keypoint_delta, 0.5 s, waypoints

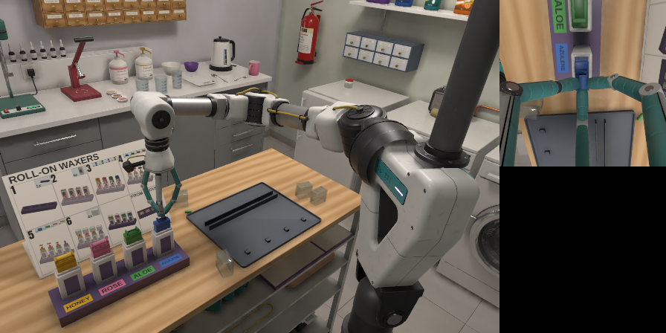R -209 629 825, 0 100 0, -14 0 99, 6, tips 0 -11 199, 10 6 199, -5 2 197. Base. Camera 811, 3 49 87, 100 -6 0

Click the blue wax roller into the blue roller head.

R502503500500500506501500494t500506498i492492496m502499499 B500500500
